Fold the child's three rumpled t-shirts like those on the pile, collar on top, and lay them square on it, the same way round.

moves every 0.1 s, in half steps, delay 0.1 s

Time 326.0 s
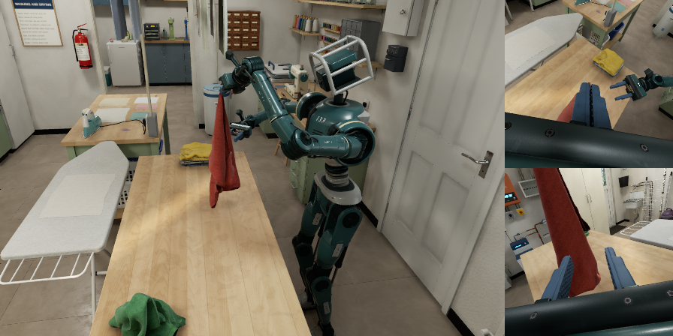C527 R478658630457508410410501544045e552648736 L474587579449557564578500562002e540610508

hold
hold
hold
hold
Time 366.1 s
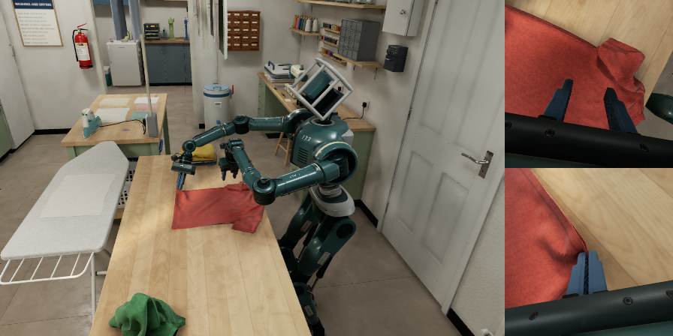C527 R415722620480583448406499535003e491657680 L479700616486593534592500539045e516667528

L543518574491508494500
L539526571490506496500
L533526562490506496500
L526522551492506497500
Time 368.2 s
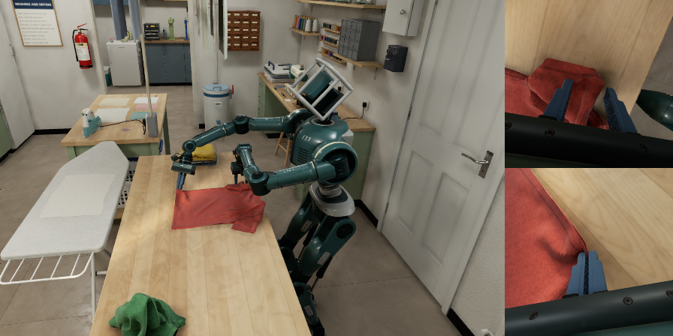C527 R415722620480583448406499535003e491657680 L492723641494597523597500526045e513674555

L502514500500502500500
hold
hold
hold
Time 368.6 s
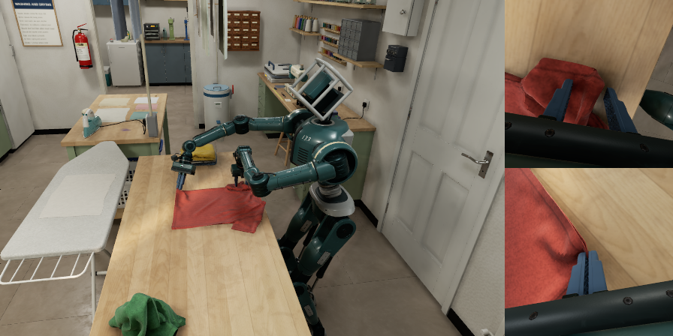C527 R415722620480583448406499535003e491657680 L492725641495597523597500525045e514675555

hold
L500502500
L500504500
L500506500
hold
L500504500
hold
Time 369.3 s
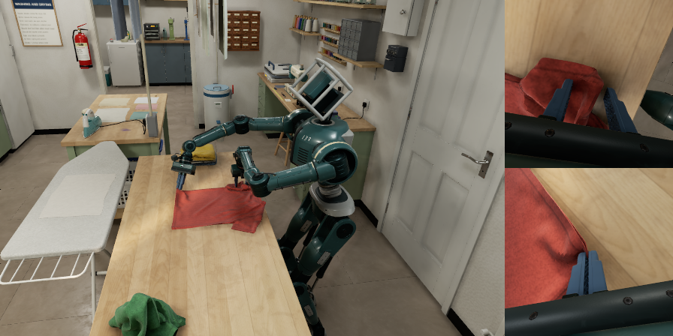C527 R415722620480583448406499535003e491657680 L492726641494597523597500525045e514676555

L500506502
L500504500500500500500
L500504500
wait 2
L500504500500500500460
L500504500500500498460
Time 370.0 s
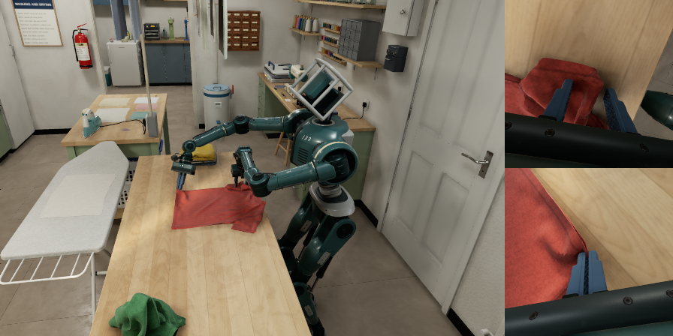C527 R415722620480583448406499535003e491657680 L492726641494597523597500525045e514676555

L500504500500500498460
hold
hold
hold
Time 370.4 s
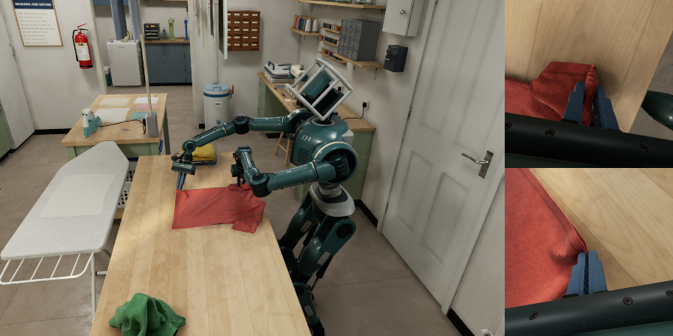C527 R415722620480583448406499535003e491657680 L492726641494597523597500525010e514676555

hold
L502506500
hold
hold
L502504500
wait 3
L500498502
L501494504502498500500
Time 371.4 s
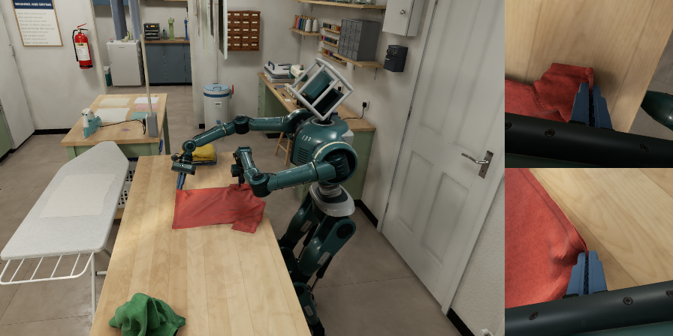C527 R415722620480583448406499535003e491657680 L492726641494597523597500525003e514676555

L500486510504496501500
L497478518504496501500
L491472533508494501500
L483476544510492502500
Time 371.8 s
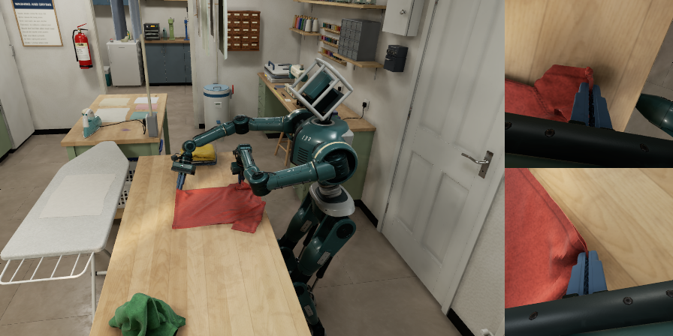C527 R415722620480583448406499535003e491657680 L491722644493596525596500527003e514675556

L479484541510494504500
L478494533508496503500
L482498521
L488500512504498501500
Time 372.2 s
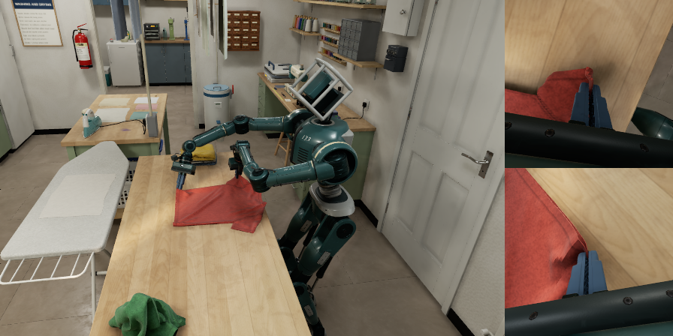C527 R415722620480583448406499535003e491656680 L487720652490595531595500531003e514674562

hold
hold
L500500500
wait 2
L500496500
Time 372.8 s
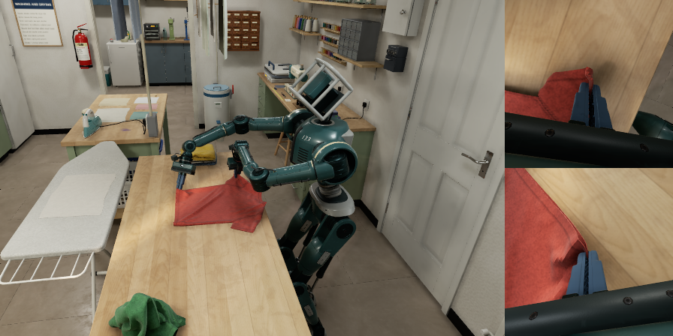C527 R415722620480583448406499535003e491657680 L486720652490594532595500532003e514674563

R500498500502500500500 L500490498
R498494500504500501500 L501480492
R498490498506500501500 L502472486502502500500
R499486496510500502500 L503462480
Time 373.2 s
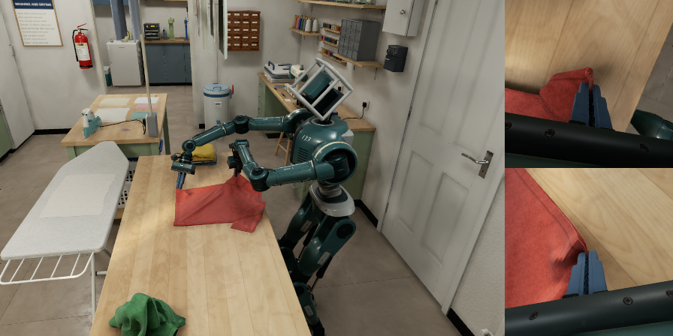C527 R415721620480584450406499535003e491656680 L486717651489594532595500532003e513673562

R501484492514500502500 L504456474502502500500
R502484488517500507500 L503460466504504501500
R500486486520500511500 L502466460506504501500
R501486482522500516500 L505472456506502501500
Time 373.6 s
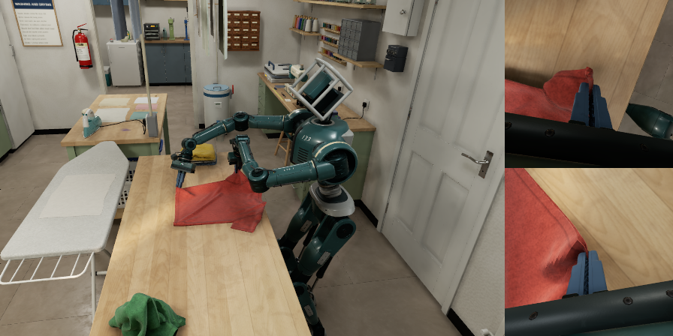C527 R415718618477588459406491534003e490651678 L487708645490593535596500529003e512671556

R504488478522502516500 L505476454506502503500e501494445
R502490478522502514500 L508480453506502501500
R502492476520502513500 L508484453508502501500
R504494474520504513500 L508488453508502501500
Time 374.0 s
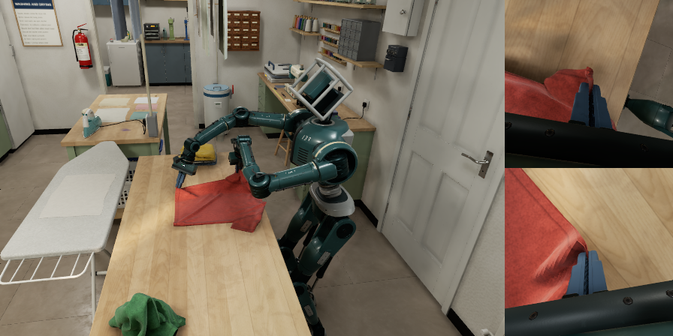C527 R416716614467591474409476533003e490644673 L488703636489591540596500528003e513670544

R504496474520504513500e500484464 L510490451506502501500
R504498474520502511500 L510494449506502501500
R506500477518502511500e500500465 L510498449508502501500
R504500474518504511500 L510506449508502501500
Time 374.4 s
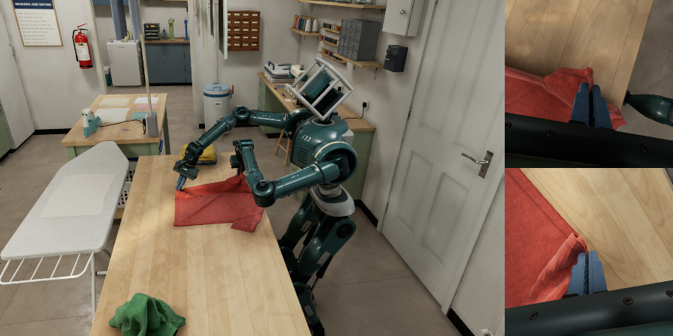C527 R417715608458590488412463530003e490640665 L490701625488589545596500526003e516672532

R504502472517504509500e500506460 L510510449508500501500
R504504474517504509500 L508514451508500501500
R505508479515504508500 L508518451506502501500
R505510479517504509500e506514461 L510522453506502501500
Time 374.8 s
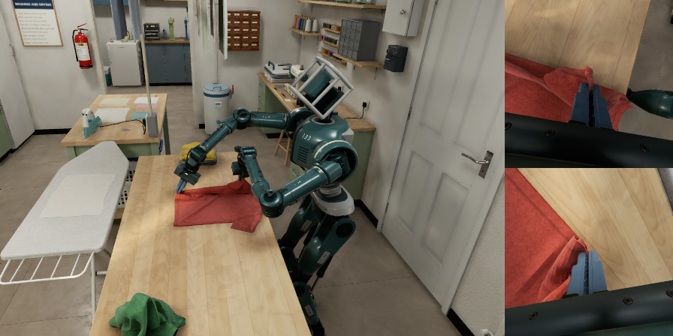C527 R418715603452588500416453527003e491641657 L493704614487586550597500526003e523675519

R503508480517504509500 L510520453508502501500
R505510479515504508500e506524461 L511522457508502501500
R505510479515504508500 L511524459508500501500
R504514478515504508500 L508532461508500501500e546514457
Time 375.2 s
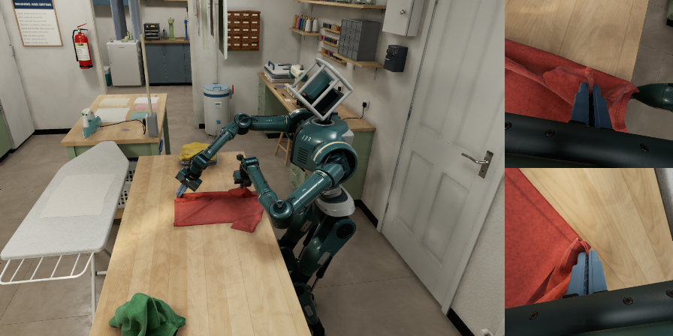C527 R419717599446584511420446524003e492644648 L495708604486583555597500525003e532679509

R501512480515504510500e511528457 L506536462508500501500
R503518480515504508500 L505542466508500501500
R505520485515504508500 L506542473508500501500
R504514488511502508500 L504536478506500503500
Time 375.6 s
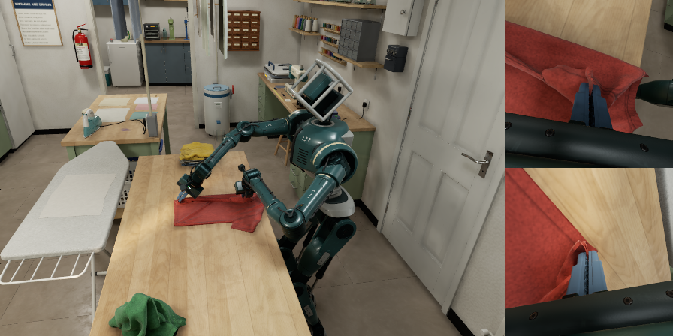C527 R420721595442579522424438520003e495651639 L496716597485579559597499525003e541684501

R504514490509502506500e512530478 L503530484504500503500
R501510494 L502520490502500500500
R500508498504502501500 L503514494
R498502500 L503508496
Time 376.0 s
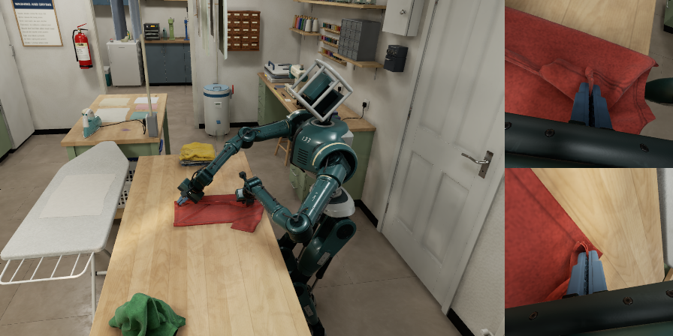C527 R421723593440575527426435518003e497656634 L497722594484577562597500525003e547686497

hold
hold
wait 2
R500498500498500502500 L500498500
R498496502494502501500 L498496502500498498500
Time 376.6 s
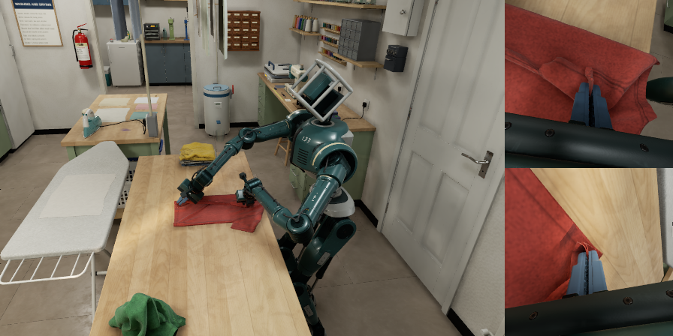C527 R421723593440575528427434518003e498657633 L497722594484577562597500525003e547686497

R497494504490504500500e491498519 L498490502499496496500
R497490504486508502500 L497486504495494493500e485494508
R499488508479512505500 L498482510493492491500
R496484510475512506500 L497476516494492487500
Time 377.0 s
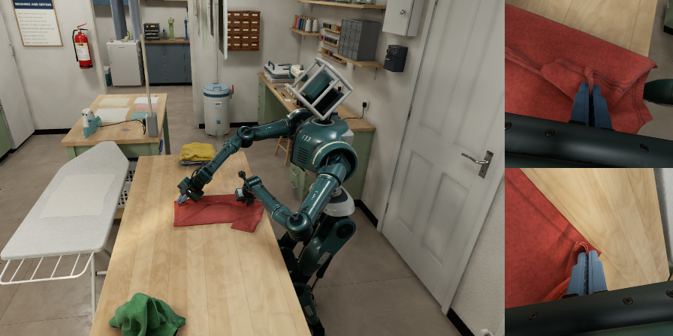C527 R420722593440576524428436525003e496656636 L497720594485579560596498527003e546685498

R496480512473514506500 L493470517494492487500
R496484513473514504500 L495474519494490487500
R493484515473514504500 L495474521492490489500
R493484515473514504500e491480543 L494472523492490489500
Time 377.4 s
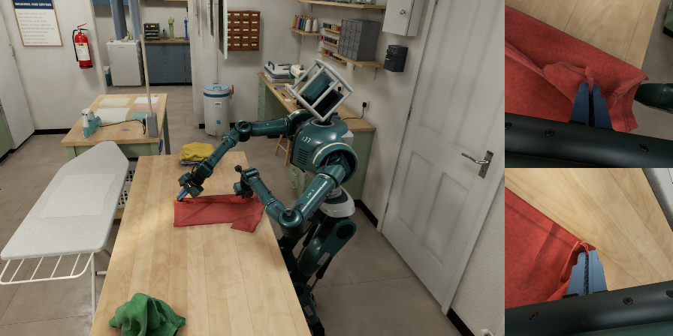C527 R420719596439578515433439543003e492652646 L496715598489582556594490534003e539683502

R495488517473514502500 L497472530492488489500
R497490518474516500500 L499472534492484489500
R497490520474516496500 L495470542491484491500
R495488521474516496500 L490466549491484491500
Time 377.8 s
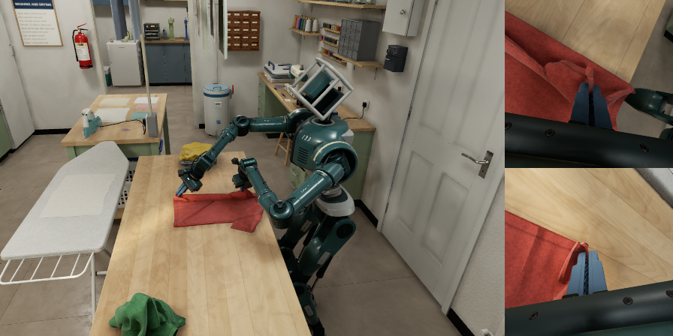C527 R419716599440580506440449562003e490649655 L495709604491586550589485543003e531679510

R494490525474516496500 L489466555491484491500
R494492525474516496500 L489470555491484491500
R494492525474516496500 L489474553491484491500
R496494526475516494500 L492482551491484491500
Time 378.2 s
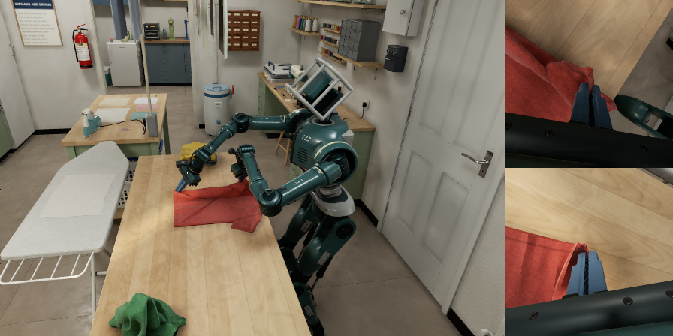C527 R418714604443582498447464577003e490648665 L493702615492590543582482554003e520674523

R494496525475516494500e503498541 L492488549491484491500
R494498525475514494500 L491494545493486493500
R494500523473514494500 L491498541493488495500
R495502521473514492500 L494504539493490495500
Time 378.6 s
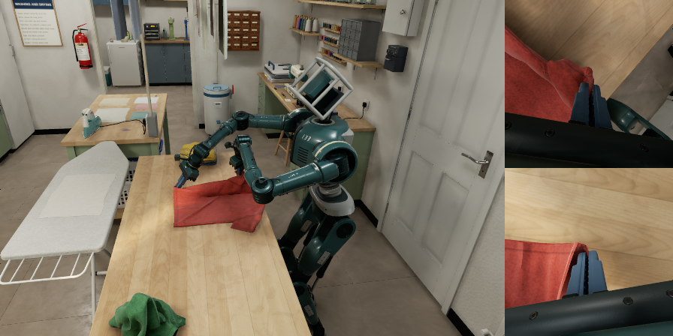C527 R416713609446583489455482587003e490648673 L490699625494593536574480564003e515670536

R493502521473514492500 L494506539495490495500
R493502521475514492500 L494506538494490497500
R493504521475514492500 L494508536492490497500
R493506519473514490500 L494510536493490495500
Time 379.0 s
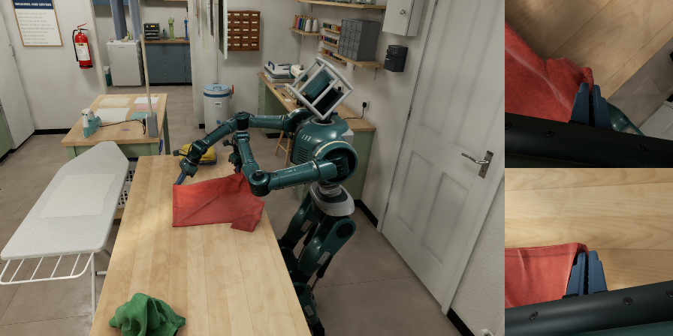C527 R415713613449584478464502593003e491651681 L489700633495595531568481570003e512668546

R493508521473514490500 L494512538495492495500
R495510519475514490500 L494514538494494497500
R495512517473512490500 L494518536494496499500
R495514517473510490500 L493522531494496499500
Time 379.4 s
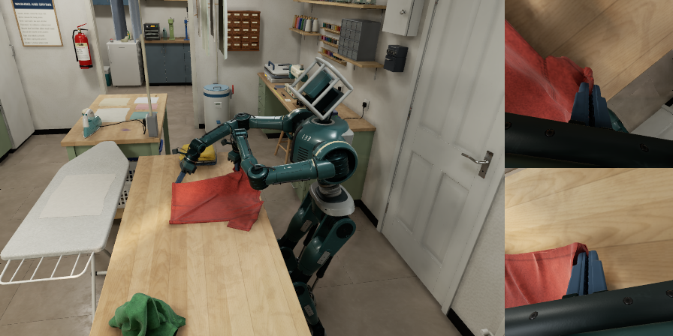C527 R414715617453582468474522594003e492656687 L487703641496596526564482575003e512667557

R495514515477508490500 L494522527494496499500
R498512512483506491500 L498518522494498499500
R499508508489506494500 L499514516
R499506504492504497500 L498508510500498500500
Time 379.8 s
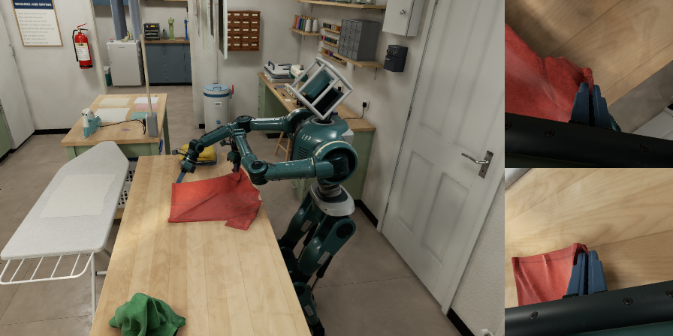C527 R413717620457580457482539590003e494660691 L486707647496598521562485577003e512666565

hold
R498500500
L500500500
hold
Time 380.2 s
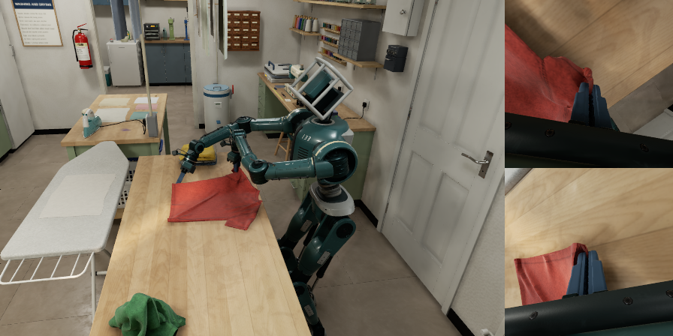C527 R413718621458579455485542589003e494662691 L486708648496598521561486578003e512667566

R500500500
hold
L500498498
R500500500502500500500 L501496496500496498500
R500498500504500503500 L501492492500492498500
R500494498508502503500 L502488486501488496500
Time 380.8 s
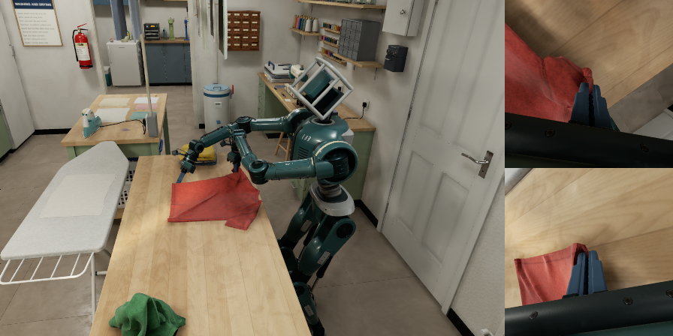C527 R413718621458579456484542590003e494661691 L486708648496598521561485578003e512667566

R498492500512502504500 L501484480501482496500
R499492496515502505500 L502480476503478494500
R499492496517502507500 L502480474503474492500
R499492494519502507500 L504486474503472492500
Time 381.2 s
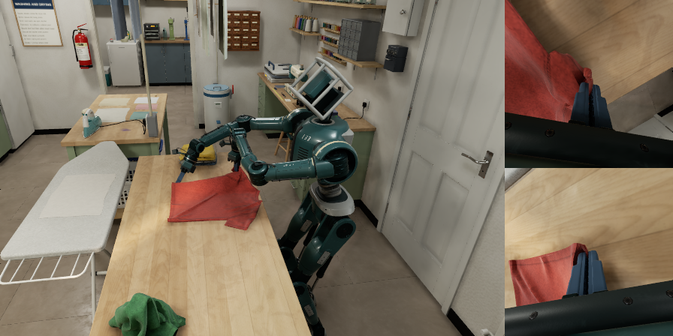C527 R413717621455581462484534593003e494659690 L486705644496597522550483585003e512667562

R499492494517502505500 L504492474503472492500
R499492492515502505500 L506494473503474492500
R500494490513500504500 L506494473505474493500
R502494488513500506500 L506494473505472493500
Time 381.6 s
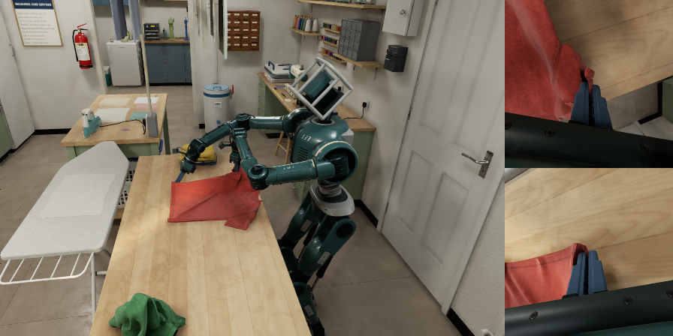C527 R413715620451583473484521596003e492655686 L487703638497597524532478592003e512668556

R502496488513500506500 L506494473505472493500
R502496486513500506500 L504494472503474492500
R500494486513502504500 L504496472503474492500
R500494486512502504500 L504496472505474493500
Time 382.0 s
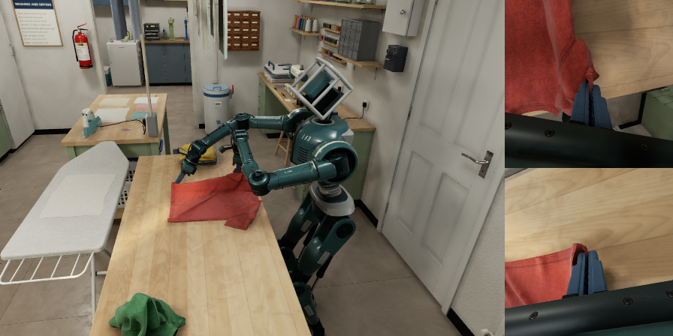C527 R413714617447583481483511598003e491653683 L489701632496596527511474596003e513671549

R500498486512500504500 L506498473505476493500
R500500490510500504500 L505500479503478494500
R499500492508500503500 L503500484503484496500
R501500494506500503500 L502500490503490496500
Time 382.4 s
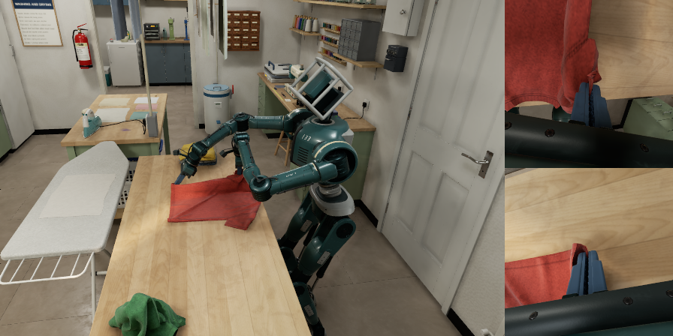C527 R414713614445583488483503599003e490652678 L490701627496595529493470595003e514673543

R501500494 L501500494
hold
hold
hold
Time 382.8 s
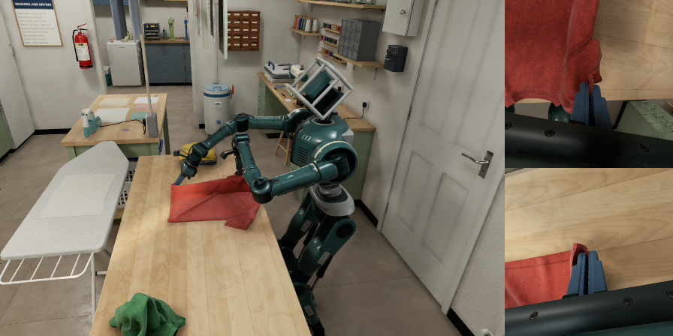C527 R414713613444582490483500599003e490652676 L490701625496595530488469594003e515674542

L500500500500498500500
hold
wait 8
R498502500502500500500 L500500498500498498500
R500502500504500503500 L499502496502496498500e502498490
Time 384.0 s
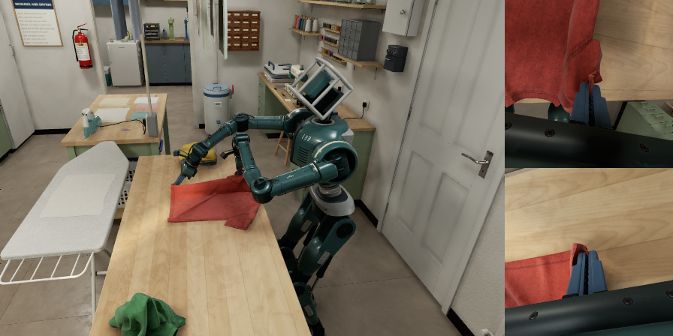C527 R414713613444582490483500599003e490652676 L490701625495595530487469594003e515674542

R502504498508500503500 L499504492505490497500
R503506496512500504500 L502506490507486495500
R503510492517500505500e497492471 L502512486509480493500
R503510492519500507500 L501516480511476494500
